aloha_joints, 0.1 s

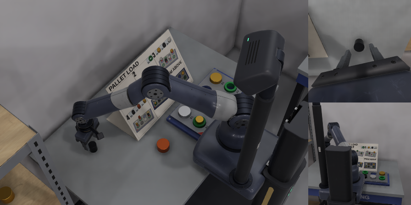R joints -38 65 52 0 64 24, 534 377 71, 0 0 -100, -25 97 0, 59. Torso joints 595. Base. Camera -290 875 1616, 39 -43 -81, -77 -63 -4
[-0.672, 1.133, 0.899, -0.003, 1.109, 0.424, 0.54, 0.595, 0.000, 0.000, 0.000]

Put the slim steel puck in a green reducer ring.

[-0.672, 1.138, 0.903, -0.003, 1.100, 0.424, 0.54, 0.595, 0.000, 0.000, 0.000]
